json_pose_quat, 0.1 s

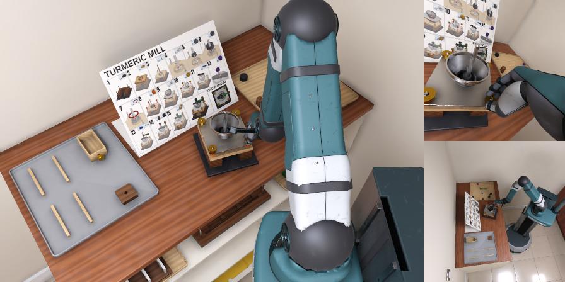R 136 -461 102, 22 -4 -97, -18 -98 0, 8, tips 14 34 123, 25 56 125, 6 58 124. Base. Camera 223 281 1029, 2 -62 -78, -100 -2 -1
{"arm": {"position": [0.136, -0.461, 0.102], "rotation": [0.011, 0.989, -0.091, 0.113], "gripper": 0.008, "thumb": [0.014, 0.034, 0.123], "index": [0.025, 0.056, 0.125], "middle": [0.006, 0.058, 0.124]}, "base": [0.000, 0.000, 0.000]}

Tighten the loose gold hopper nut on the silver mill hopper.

{"arm": {"position": [0.135, -0.462, 0.102], "rotation": [0.011, 0.989, -0.091, 0.114], "gripper": 0.000, "thumb": [0.018, 0.055, 0.115], "index": [0.021, 0.045, 0.121], "middle": [0.006, 0.049, 0.121]}}
